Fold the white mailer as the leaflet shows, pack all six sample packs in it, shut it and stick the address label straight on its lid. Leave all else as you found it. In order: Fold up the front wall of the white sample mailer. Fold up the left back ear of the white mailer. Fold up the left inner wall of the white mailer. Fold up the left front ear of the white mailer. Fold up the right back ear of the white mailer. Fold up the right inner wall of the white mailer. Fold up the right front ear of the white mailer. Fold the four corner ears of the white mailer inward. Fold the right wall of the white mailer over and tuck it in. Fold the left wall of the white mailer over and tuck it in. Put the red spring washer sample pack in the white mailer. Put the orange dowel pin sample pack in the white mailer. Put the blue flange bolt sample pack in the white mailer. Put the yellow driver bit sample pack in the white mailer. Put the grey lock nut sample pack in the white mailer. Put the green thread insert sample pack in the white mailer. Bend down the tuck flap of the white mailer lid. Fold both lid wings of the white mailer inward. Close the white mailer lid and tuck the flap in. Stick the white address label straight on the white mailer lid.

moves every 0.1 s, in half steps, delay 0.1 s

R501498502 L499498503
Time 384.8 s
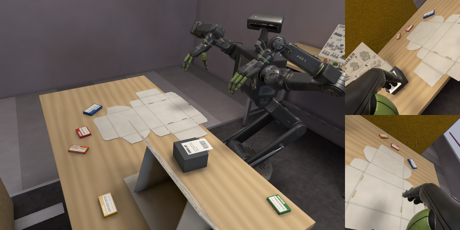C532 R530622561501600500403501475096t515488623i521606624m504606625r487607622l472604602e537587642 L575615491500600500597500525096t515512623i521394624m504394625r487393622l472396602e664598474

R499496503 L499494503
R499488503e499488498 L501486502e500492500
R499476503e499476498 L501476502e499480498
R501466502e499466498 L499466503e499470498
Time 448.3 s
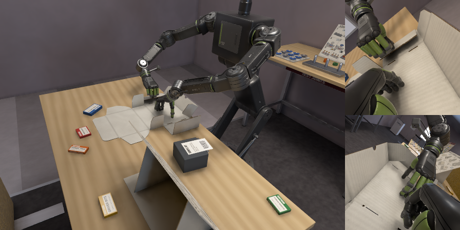C532 R473675569513597478549474417006t516516607i520531583m506543574r490540566l478539559e488607657 L491677539499600500563501422080t515503624i522407626m504409624r488405622l472405607e566600486

hold
hold
hold
Re512522501
Re519532502
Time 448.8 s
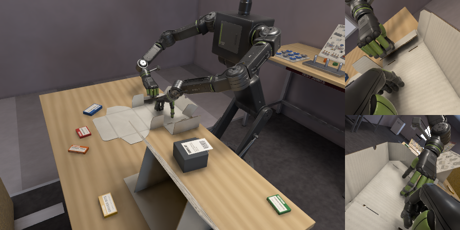C532 R473675569513597478549474417006t516516607i520531583m506543574r490540566l478539559e488607657 L491677539499600500563501422080t515503624i522407626m504409624r488405622l472405607e566600486

R499500498500500500500e518532501
Re517532499
R499500498e519534498
R497500499e520532495
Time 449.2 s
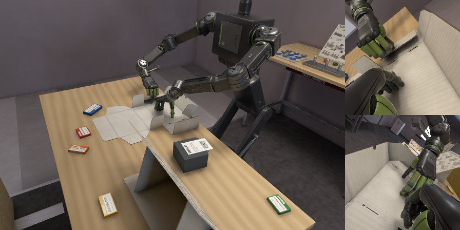C532 R473675569513597478548474417006t516516607i520531583m506543574r490540566l478539559e493615657 L491677539499600500563501422080t515503624i522407626m504409624r488405622l472405607e566600486

Re515522495
hold
hold
R500496500500502500500
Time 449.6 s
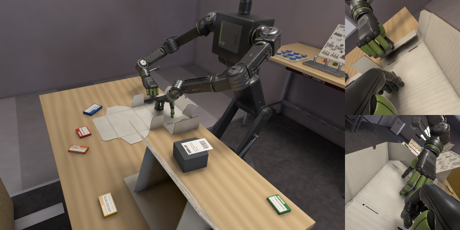C532 R473675569514597478549474417006t516516607i520531583m506543574r490540566l478539559e495618656 L491677539499600500563501422080t515503624i522407626m504409624r488405622l472405607e566600486

R501466506503520501500
R504436514503538501500
R509426520503546501500
R515436524504548498500
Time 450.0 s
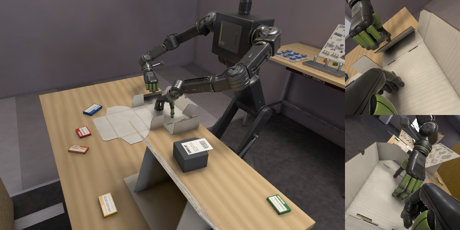C532 R473665572507597478528477407006t516516607i520531583m506543574r490540566l478539559e496613669 L491677539499600500563501422080t515503624i522407626m504409624r488405622l472405607e566600486

R527458534504548498500
R540482543504548498500
R550498552503548497500
R554506555503546497500
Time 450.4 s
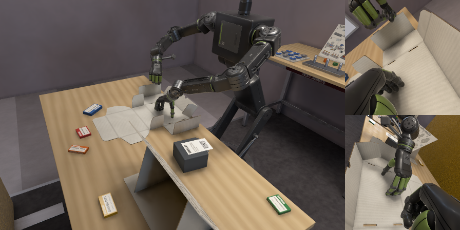C532 R480659582499598480493480402006t516516607i520531583m506543574r490540566l478539559e502603686 L491677539499600500563501422080t515503624i522407626m504409624r488405622l472405607e566600486

R554510557504544498500
R553510553504544498500
R545508545502540499500e548498542
R534506535502532499500
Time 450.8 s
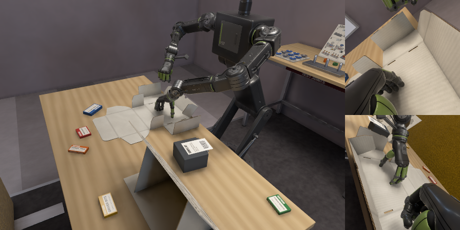C532 R492661594494598483462482409006t516516607i520531583m506543574r490540566l478539559e512599697 L491677539499600500563501422080t515503624i522407626m504409624r488405622l472405607e566601486

R519506522502520499500
hold
hold
hold
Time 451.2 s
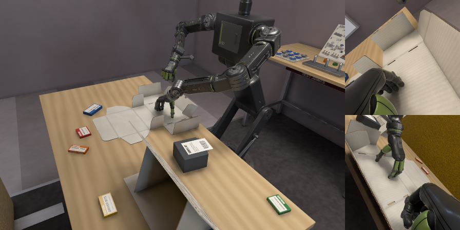C532 R494662597492598484454482413006t516516607i520531583m506543574r490540566l478539559e515599700 L491677539499600500563501422080t515503624i521407626m504409624r488405622l472405607e566601486

hold
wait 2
R496498495
hold
R498500496
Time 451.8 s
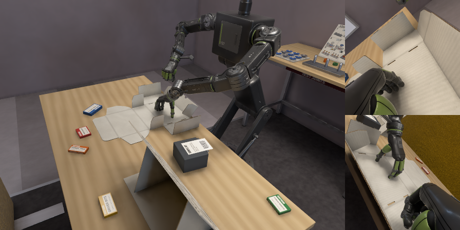C532 R494662597492598484454482413006t516516607i520531583m506543574r490540566l478539559e515599699 L491677539499600500563501422080t515503624i521407626m504409624r488405622l472405607e566601486

hold
hold
R497522499
R496544500500502500500
R494554501
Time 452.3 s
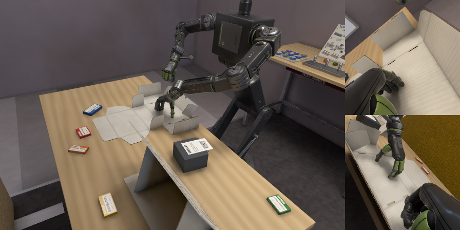C532 R494665597492598484454483413006t516516607i520531583m506543574r490540566l478539559e516602699 L491677539499600500563501422080t515503624i521407626m504409624r488405622l472405607e566600486

R490548498
R472518486495498504500
R454486472488492508500
R439472458491486504500
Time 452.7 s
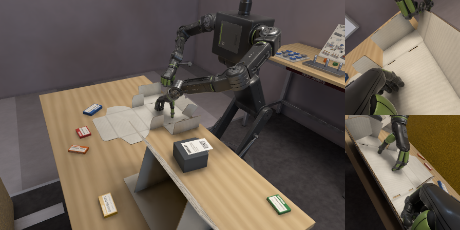C532 R490672596491598481455479413006t516516607i520531583m506543574r490540566l478539559e516606697 L491677539499600500563501422080t515503624i521407626m504409624r488405622l472405607e566601486

R434474447496484502500
R446478439498480501500
R471484441500478500500
R493486442500478500500
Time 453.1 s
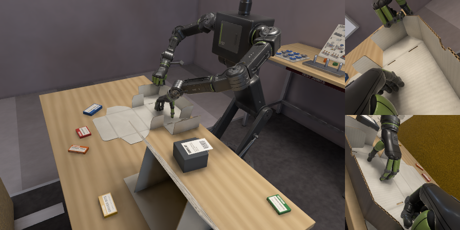C532 R478667584492597477468476408007t516516607i520531583m506543574r490540566l478539559e505605687 L491677539499600500563501422080t515503624i522407626m504409624r488405622l472405607e566600486

R509486443500478500500
R525486445500480500500
R538488448500482500500
R547494454500484500500
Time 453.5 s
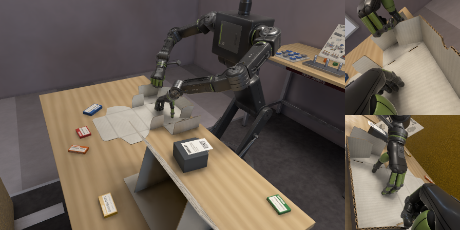C532 R481664572496597476483475405007t516516607i520531583m506543574r490540566l478539559e500608679 L491677539499600500563501422080t515503624i522407626m504409624r488405622l472405607e566600486

R553500463500486500500
R557508470
R555514477
R556520488500500500500
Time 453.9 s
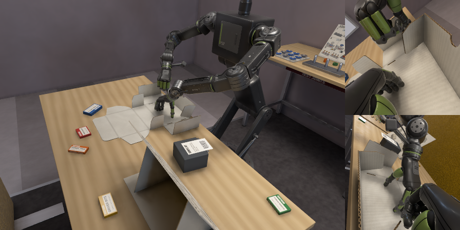C532 R493665565498597476491476403006t516516607i520531583m506543574r490540566l478539559e500614675 L491677539499600500563501422080t515503624i522407626m504409624r488405622l472405607e566600486

R555526495
R534518498
hold
hold
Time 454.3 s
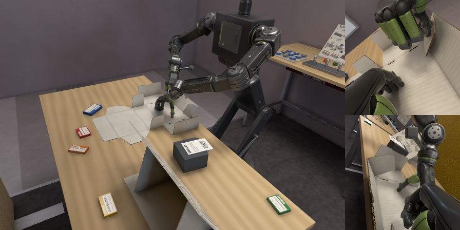C532 R502668564498597476491475403006t516516607i520531583m506543574r490540566l478539559e504619674 L491677539499600500563501422080t515503624i522407626m504409624r488405622l472405607e566600486

R494462501504490500500
R486426504509480500500
R471418513509474500500
R455434527509474500500
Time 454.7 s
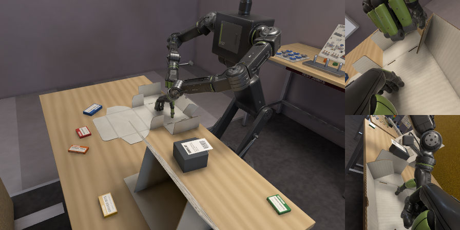C532 R500658565499598479500479402006t516516607i520531583m506543574r490540566l478539559e497609674 L491677539499600500563501422080t515503624i522407626m504409624r488405622l472405607e566600486

R437450540510476502500
R427466547510476502500
R422470551509476500500
R429472548508478499500
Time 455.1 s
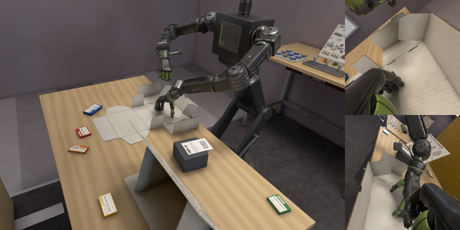C532 R487648575502599486519486403006t516516607i520531583m506543574r490540566l478539559e494598678 L491677539499600500563501422080t515503624i522407626m504409624r488405622l472405607e566600486

R444478536506482499500
R462486524504488500500
R481494511504494500500
R494498501503498501500
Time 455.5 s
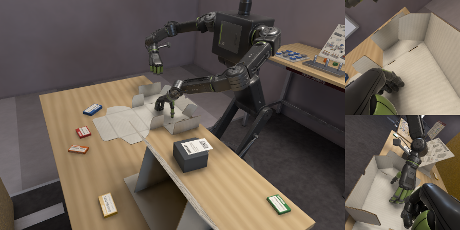C532 R476644582504599489530489405006t516516607i520531583m506543574r490540566l478539559e493596678 L491677539499600500563501422080t515503624i522407626m504409624r488405622l472405607e566600486

hold
hold
Ri500500501
Rt501498504i500503513m500500505r500500501
